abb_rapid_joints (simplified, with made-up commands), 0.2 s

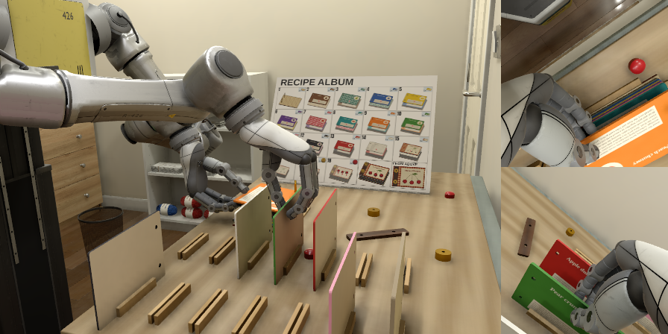R joints 60 49 -70 104 38 -68 70, 712 -159 953, 0 0 -100, 100 9 0, 3, tips 17 39 134, 25 60 135, 7 57 136, -11 57 132. L joints 34 16 -64 118 8 -104 -99, 551 8 905, 93 2 -38, 38 7 92, 12, tips 16 -36 134, 25 -64 136, 6 -63 136, -11 -62 131. Torso joints 773. Base. Camera 912 -821 1198, -36 90 -25, 93 36 -4
T_ROB_R: MoveAbsJ [59.8,48.8,-69.5,104.2,37.7,-67.7,70.3], v10, fine, tool0;
T_ROB_R: g_MoveTo 3.2;
T_ROB_R: Set_thumb [16.7,39.1,134.0];
T_ROB_R: Set_index [24.8,60.3,135.2];
T_ROB_R: Set_middle [6.5,56.9,135.6];
T_ROB_R: Set_ring [-11.2,57.5,131.6];
T_ROB_L: MoveAbsJ [34.1,16.4,-64.4,117.8,8.2,-104.3,-99.1], v10, fine, tool0;
T_ROB_L: g_MoveTo 11.7;
T_ROB_L: Set_thumb [16.1,-35.6,134.4];
T_ROB_L: Set_index [24.9,-63.9,135.7];
T_ROB_L: Set_middle [6.3,-63.2,135.6];
T_ROB_L: Set_ring [-11.2,-62.1,131.2];
Set_torso [773.3];
Set_base [0.0,0.0,0.0];

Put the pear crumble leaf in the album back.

T_ROB_R: g_MoveTo 0.0;
T_ROB_R: Set_thumb [16.9,40.5,133.9];
T_ROB_R: Set_index [24.8,55.8,135.2];
T_ROB_R: Set_middle [6.5,55.4,135.4];
T_ROB_R: Set_ring [-11.2,55.7,131.5];
T_ROB_L: MoveAbsJ [34.1,15.5,-63.9,117.8,9.5,-106.1,-98.8], v30, fine, tool0;
T_ROB_L: g_MoveTo 11.8;
T_ROB_L: Set_thumb [16.2,-36.7,134.3];
T_ROB_L: Set_index [24.9,-64.5,135.8];
T_ROB_L: Set_middle [6.3,-63.7,135.7];
T_ROB_L: Set_ring [-11.2,-64.8,131.2];
Set_base [0.0,0.1,0.0];
